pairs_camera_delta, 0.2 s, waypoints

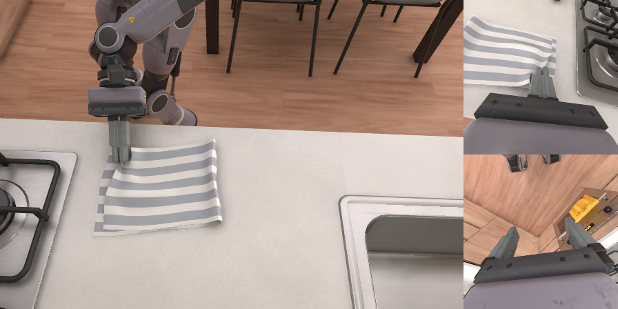R -557 -549 742, -3 52 85, 69 63 -36, 94. L -206 1 660, 3 100 0, -100 3 -9, 2. Camera 972, 3 -52 -85

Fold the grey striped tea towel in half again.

R: position x=+0 y=+0 z=+0 | L: position x=-4 y=-1 z=-4 rotation rx=+0.7 ry=+0.8 rz=-1.1 grip=+2
